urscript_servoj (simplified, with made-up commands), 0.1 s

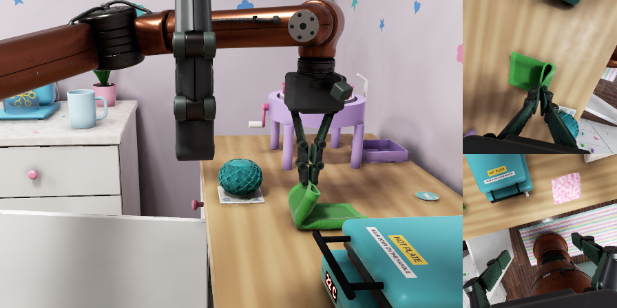R joints 134 45 -81 85 -57 98 -109, 510 26 1041, 0 0 -100, 0 -100 0, 138. L joints 96 75 -71 81 99 -94 -61, 726 445 846, 0 0 -100, -100 -2 0, 4. Torso joints 181. Camera 504 -363 1145, 9 95 -30, 100 -9 1
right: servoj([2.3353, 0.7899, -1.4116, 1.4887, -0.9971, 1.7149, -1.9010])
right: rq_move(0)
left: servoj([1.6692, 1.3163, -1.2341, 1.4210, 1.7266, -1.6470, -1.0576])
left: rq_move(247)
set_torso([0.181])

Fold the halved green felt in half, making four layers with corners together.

right: servoj([2.3357, 0.7895, -1.4120, 1.4887, -0.9980, 1.7150, -1.9010])
left: servoj([1.6617, 1.3350, -1.2282, 1.4492, 1.7335, -1.6433, -1.0476])
left: rq_move(255)
